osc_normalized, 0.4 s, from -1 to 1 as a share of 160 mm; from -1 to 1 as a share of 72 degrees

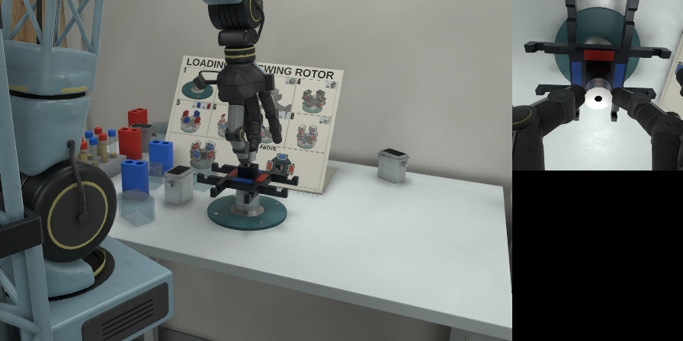R 532 68 146, 6 -10 -99, 93 36 2, 26, tips 0 -25 176, 30 95 176, 0 25 178, -30 95 176. Base. Camera -278 -663 514, 70 61 -36, 67 -74 3

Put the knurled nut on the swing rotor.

[0.002, 0.002, -0.033, 0.000, 0.000, 0.000, 0.85, 0.000, 0.000, 0.000, 0.000, 0.000, 0.000, 0.000, 0.000, 0.000, 0.000, 0.000, 0.000, 0.000, 0.000, 0.000]
